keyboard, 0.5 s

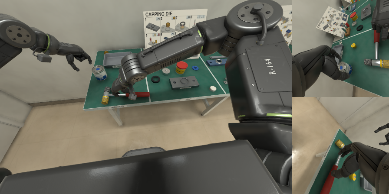R -105 394 273, 16 97 19, -98 14 12, 52, tips 12 7 104, 20 72 106, 6 72 105, -8 33 55, -18 33 50. L -284 298 368, -4 100 8, -67 3 -74, 32, tips 13 -8 105, 13 -70 106, 5 -36 62, -8 -34 55, -18 -33 50. Base. Camera 484, 0 84 55, 100 0 0

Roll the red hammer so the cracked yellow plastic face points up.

R> d6 r3 w11 e15 j3 L> d9 f21 s19 i6 e7 j3 z2 little 0 0 -1
